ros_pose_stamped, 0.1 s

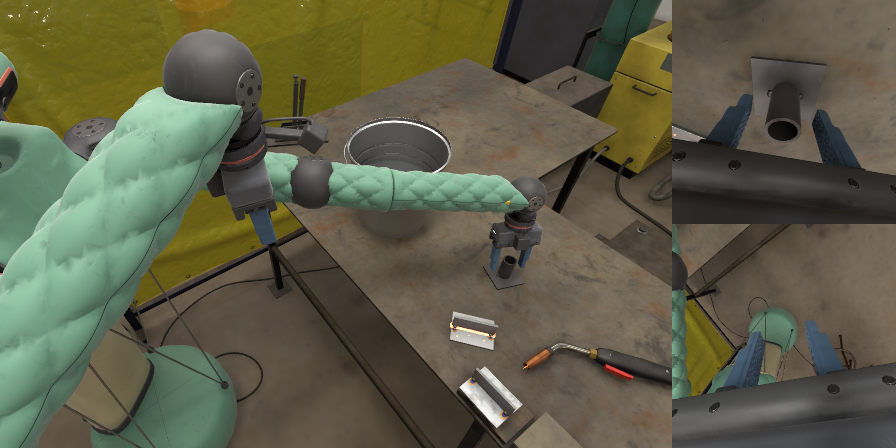R 640 -117 1434, 5 12 -99, 45 -89 -9, 45. L 1119 270 964, 5 -20 -98, 96 27 0, 66. Camera 810 -478 1824, -14 68 -72, 98 18 -2
right_pose: {position: {x: 0.6400, y: -0.1169, z: 1.4344}, orientation: {x: -0.971, y: -0.228, z: -0.036, w: 0.054}}
right_gripper: {position: 0.0448}
left_pose: {position: {x: 1.1190, y: 0.2700, z: 0.9637}, orientation: {x: 0.601, y: 0.793, z: -0.063, w: 0.080}}
left_gripper: {position: 0.0657}

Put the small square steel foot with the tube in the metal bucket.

right_pose: {position: {x: 0.6396, y: -0.1181, z: 1.4346}, orientation: {x: -0.971, y: -0.228, z: -0.036, w: 0.054}}
left_pose: {position: {x: 1.1172, y: 0.2686, z: 0.9652}, orientation: {x: 0.602, y: 0.792, z: -0.063, w: 0.080}}
